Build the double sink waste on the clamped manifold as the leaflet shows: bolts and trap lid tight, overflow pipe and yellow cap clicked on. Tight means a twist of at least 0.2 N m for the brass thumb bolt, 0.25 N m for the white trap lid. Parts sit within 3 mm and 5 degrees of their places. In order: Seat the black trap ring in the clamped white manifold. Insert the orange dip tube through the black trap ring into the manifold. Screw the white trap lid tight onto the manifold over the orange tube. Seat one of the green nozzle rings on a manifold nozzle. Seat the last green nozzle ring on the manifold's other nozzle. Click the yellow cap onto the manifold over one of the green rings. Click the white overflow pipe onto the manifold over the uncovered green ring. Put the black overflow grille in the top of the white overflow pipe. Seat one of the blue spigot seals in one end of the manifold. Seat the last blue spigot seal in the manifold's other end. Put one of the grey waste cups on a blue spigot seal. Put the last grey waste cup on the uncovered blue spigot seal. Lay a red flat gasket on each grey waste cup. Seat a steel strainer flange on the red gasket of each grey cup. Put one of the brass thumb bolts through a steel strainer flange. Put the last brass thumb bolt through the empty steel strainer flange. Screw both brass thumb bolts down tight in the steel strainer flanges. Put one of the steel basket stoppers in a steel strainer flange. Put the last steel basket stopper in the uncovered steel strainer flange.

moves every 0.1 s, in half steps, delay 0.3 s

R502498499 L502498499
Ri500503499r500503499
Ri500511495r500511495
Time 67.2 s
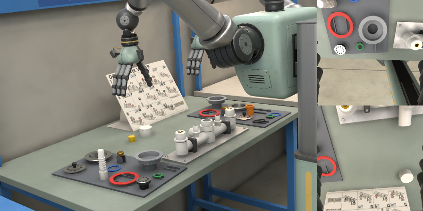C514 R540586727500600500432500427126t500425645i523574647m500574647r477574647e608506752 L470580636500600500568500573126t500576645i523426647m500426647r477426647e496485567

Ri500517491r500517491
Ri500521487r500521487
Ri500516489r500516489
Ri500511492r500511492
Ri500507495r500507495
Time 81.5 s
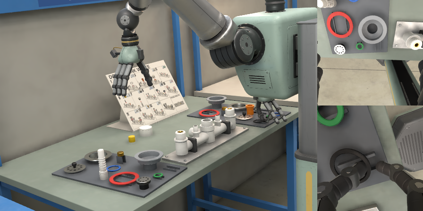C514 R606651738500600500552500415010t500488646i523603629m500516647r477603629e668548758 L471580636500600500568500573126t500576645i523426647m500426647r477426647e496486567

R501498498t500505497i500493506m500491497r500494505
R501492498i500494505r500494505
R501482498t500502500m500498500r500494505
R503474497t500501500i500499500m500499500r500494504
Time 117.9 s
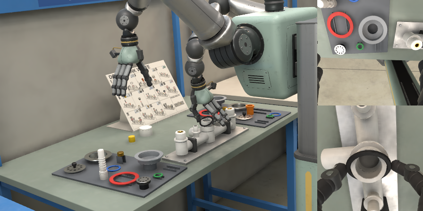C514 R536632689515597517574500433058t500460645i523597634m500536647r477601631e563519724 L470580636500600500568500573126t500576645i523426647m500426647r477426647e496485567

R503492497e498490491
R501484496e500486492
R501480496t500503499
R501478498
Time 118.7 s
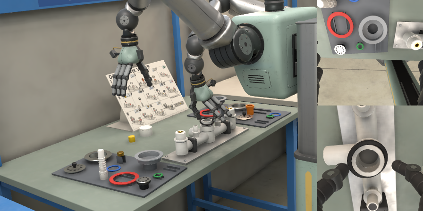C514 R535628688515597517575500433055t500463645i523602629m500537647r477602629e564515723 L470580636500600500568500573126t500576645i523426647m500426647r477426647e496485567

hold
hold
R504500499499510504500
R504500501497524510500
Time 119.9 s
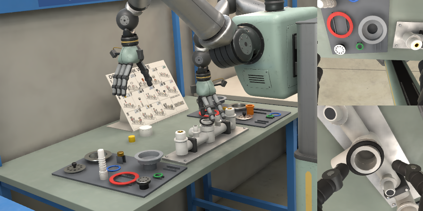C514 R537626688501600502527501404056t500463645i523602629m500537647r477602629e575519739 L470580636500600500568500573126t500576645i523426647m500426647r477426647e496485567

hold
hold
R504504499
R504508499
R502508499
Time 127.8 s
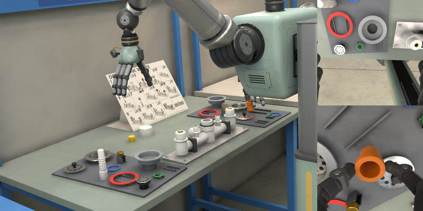C514 R598638777500600500524500403035t500472645i523590639m500526646r477588639e664540759 L471580636500600500568500573126t500576645i523426647m500426647r477426647e496485567

R501494498
R500480494
R495462488
R483446472
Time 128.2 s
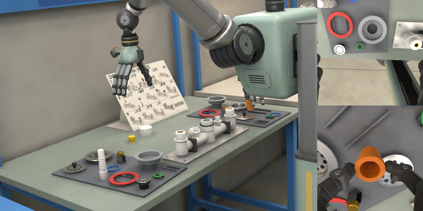C514 R598638777500600500524500403035t500472645i523587641m500526646r477580644e664540759 L471580636500600500568500573126t500576645i523426647m500426647r477426647e496485567

R468438453498498499500
R456440439
R450450429e459464511
R447462424e445456511
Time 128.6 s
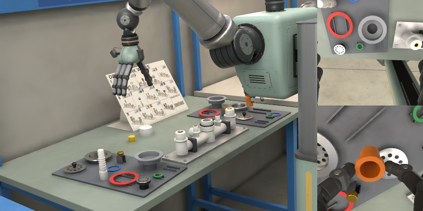C514 R595629773499600500524500403035t500472645i523587641m500526646r477579645e663537759 L471580636500600500568500573126t500576645i523426647m500426647r477426647e496485567

R445470419500498500500e437450508
R445476417e431456507
R444478415e423466506
R442482414e415470504
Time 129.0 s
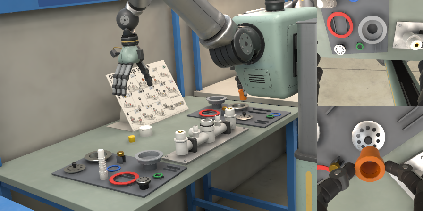C514 R582619755500600500525500403035t500472645i523587641m500526646r477579645e652528761 L471580636500600500568500573126t500576645i523426647m500426647r477426647e496485567

R443486416e413470499
R443486416
R447488420
R445490419500498500500
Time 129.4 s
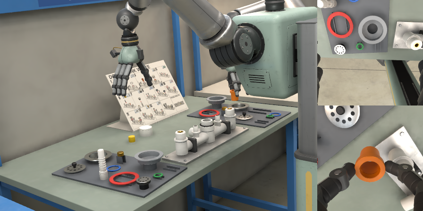C514 R571615739500600501525500403035t500472645i523587641m500526646r477579645e634520762 L471580636500600500568500573126t500576645i523426647m500426647r477426647e496485567

R445492419e404482478
R443494418498498501500e407482470
R445494419
R443492418
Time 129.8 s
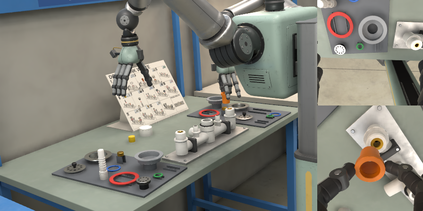C514 R559613722500600501526501403035t500472645i523587641m500526646r477579645e613516758 L471580636500600500568500573126t500576645i523426647m500426647r477426647e496485567

R445496419500498500500
R448502422
R455510428
R472520454e450510471
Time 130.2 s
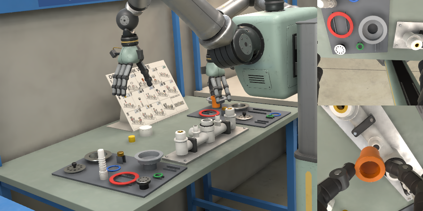C514 R546612704500600500526500404035t500472645i523587641m500526646r477579645e593514750 L470580636500600500568500573126t500576645i523426647m500426647r477426647e496485567

R488528478
R500520494
hold
hold
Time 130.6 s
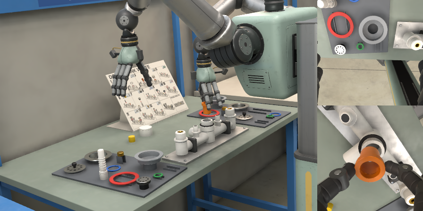C514 R537615691501600500527500404035t500472645i523587641m500526646r477579645e580516742 L470580635500600500568500573126t500576645i523426647m500426647r477426647e496485567

hold
hold
hold
R504498501
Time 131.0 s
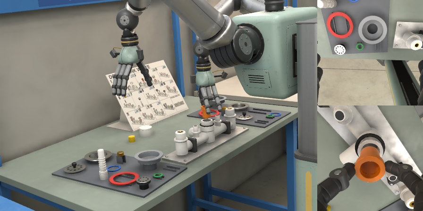C514 R537617691500600500527500404035t500472645i523587641m500526646r477579645e580517742 L471580636500600500568500573126t500576645i523426647m500426647r477426647e496485567

R506498502
hold
R504500501
hold
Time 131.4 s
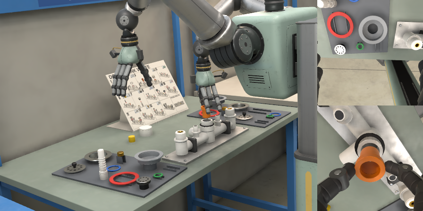C514 R537617690500600500527500404035t500472645i523587641m500526646r477579645e580516743 L470580636500600500568500573126t500576645i523426647m500426647r477426647e496485567

hold
R501504498
R501512498
R501514496
R501512496
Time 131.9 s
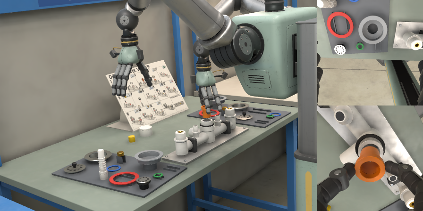C514 R537617691500600500527500404035t500472645i523587641m500526646r477579645e580517743 L470580636500600500568500573126t500576645i523426647m500426647r477426647e496485567

hold
hold
hold
R502498501
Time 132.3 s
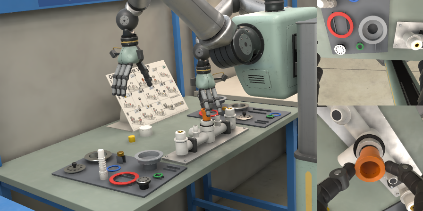C514 R537621690501600500527500404035t500472645i523587641m500526646r477579645e579519742 L470580636500600500568500573126t500576645i523426647m500426647r477426647e496485567

hold
R502504501
R504510501
R504516501
R504520501
R504520501
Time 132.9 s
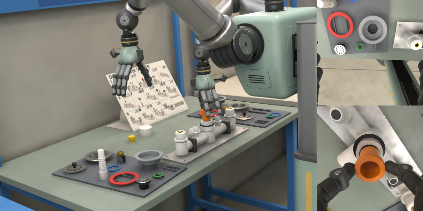C514 R536621690500600500527500404035t500472645i523587641m500526646r477579645e578519742 L470580636500600500568500573126t500576645i523426647m500426647r477426647e496485567

R504520499
R504520499
R504518499
R504514499
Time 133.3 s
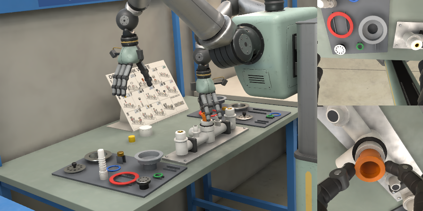C514 R537626690500600500527500404035t500472645i523587641m500526646r477579645e577523743 L470580636500600500568500573126t500576645i523426647m500426647r477426647e496485567

R502508501
R502504501
hold
hold
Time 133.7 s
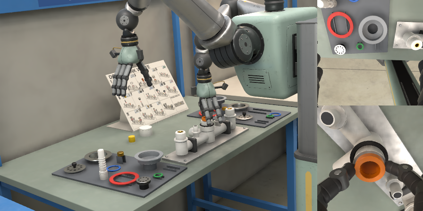C514 R537630690500600500527500404035t500472645i523587641m500526646r477579645e576525743 L470580636500600500568500573126t500576645i523426647m500426647r477426647e496485567

R502500501t500504499m500494499
R502498501t500501500m500499500
Rt500499500m500501500
Rt500499500
Rt500499500m500501500
R504498499t500498500
R504496499t500494500i500501499m500505500r500502499
R502492499t500491500i500508494m500507500r500512493
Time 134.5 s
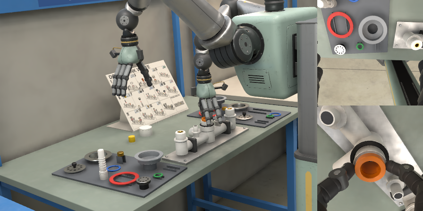C514 R537630690500600500527500404039t500471645i523587641m500528646r477579645e576525743 L470580636500600500568500573126t500576645i523426647m500426647r477426647e496485567

R502482499t500494500i500509494r500516490
R502472499i500511492r500516490
R502466499i500509493r500512492e509474498
R504466499r500509493e509472497
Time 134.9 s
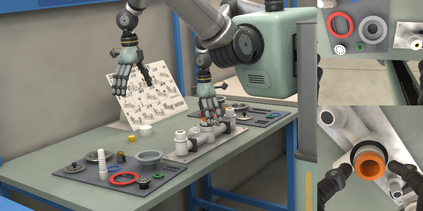C514 R537628690500600500527500404051t500465645i523593637m500533646r477588640e577524743 L470580636500600500568500573126t500576645i523426647m500426647r477426647e496485567

R504476501i500504497
hold
Rr500504496
R502500501i500502498r500503498
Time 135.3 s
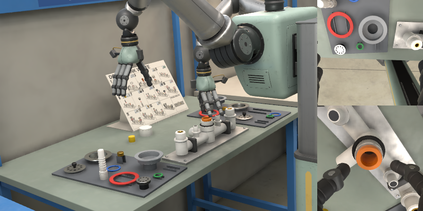C514 R537621690500600500527500404053t500464645i523601630m500535646r477599632e579519742 L470580636500600500568500573126t500576645i523426647m500426647r477426647e496485567

R502498499
R504484499r500503497
R504472501
R504478501
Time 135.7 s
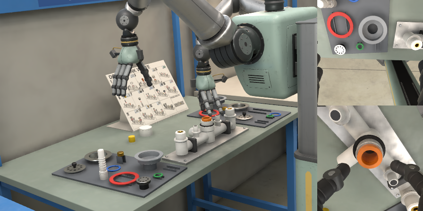C514 R537621690500600500527500404053t500464645i523601631m500535646r477600631e579519742 L470580636500600500568500573126t500576645i523426647m500426647r477426647e496485567

hold
hold
hold
B504499501
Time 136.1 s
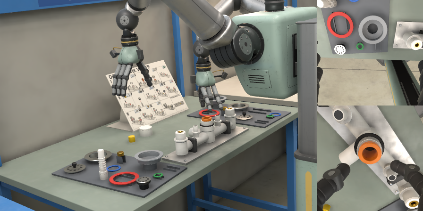C514 R537617690500600500527500404053t500464645i523601631m500535646r477602629e580516742 L470580636500600500568500573126t500576645i523426647m500426647r477426647e496485567

B514495504
B526490507
B534487509
B534487509
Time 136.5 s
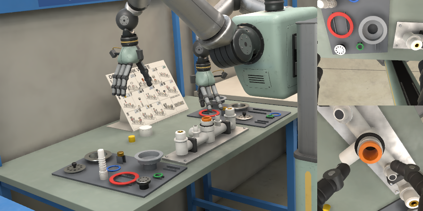C514 R536617691500600501528500404053t500464645i523601631m500535646r477603629e578516744 L470580636500600500568500573126t500576645i523426647m500426647r477426647e495485569

B526490507
hold
hold
hold
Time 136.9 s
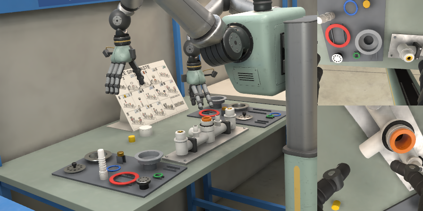C514 R526618705501600499530499405053t500464645i523601631m500535646r477603629e569517757 L461581649501600499566500575126t500576645i523426647m500426647r477426647e490485579

hold
hold
R494506513
hold
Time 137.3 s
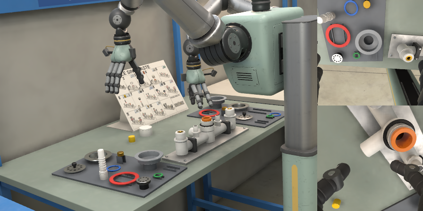C514 R528617701500600501530501405053t500464645i523601631m500535646r477603629e569516756 L464579645500600501566500575126t500576645i523426647m500426647r477426647e490485578

hold
hold
hold
hold
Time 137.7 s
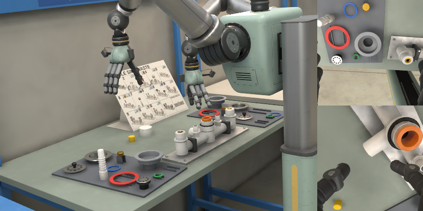C514 R527618704501600500530500405053t500464645i523601631m500535646r477603629e568517757 L462580648500600500566500575126t500576645i523426647m500426647r477426647e490485579

Li500495498r500495498
Li500487494r500487494
Li500481490r500481490
Li500484491r500484491
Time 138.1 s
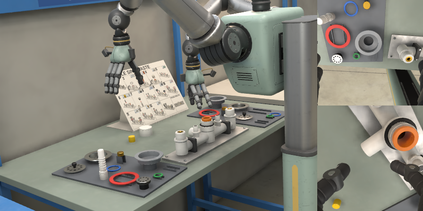C514 R527617703500600500530500405053t500464645i523601631m500535646r477603629e568517757 L462580647500600500566500575126t500576645i523425646m500426647r477425646e490485579

Li500487491r500487491
Li500489492r500489492
Li500492493r500492493
hold
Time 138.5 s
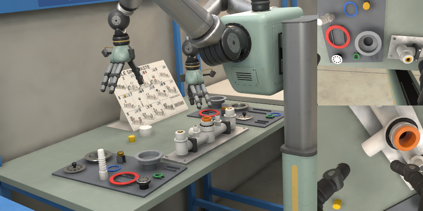C514 R527617703500600500530500405053t500464645i523601631m500535646r477603629e568516757 L462580647500600500566500575126t500576645i523406636m500426647r477406636e490485579

hold
L502498499
L499496496502496501500
L493496494504492499500
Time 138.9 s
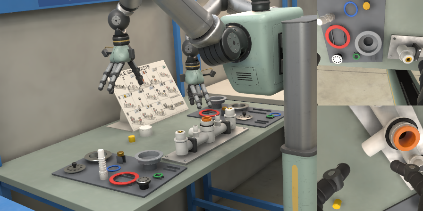C514 R527618703500600500530500405053t500464645i523601631m500535646r477603629e568516757 L462580647500600500566500575126t500576645i523398629m500426647r477398629e490485579

L490494491507488498500
L485494487507482498500
L482494482509478497500e501512475
L479494479512474495500
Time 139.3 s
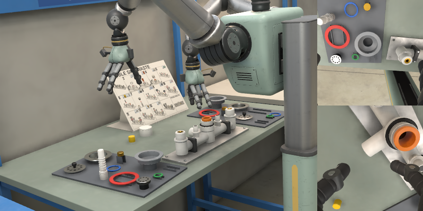C514 R527617703500600500530500405053t500464645i523601631m500535646r477603629e568516757 L460580646501600503562497579126t500576645i523398629m500426647r477398629e490487575

L478494477514472496500
L474496476514470494500e500532458
L473500473515466490500e500534458
L471506471519462487500e499542454
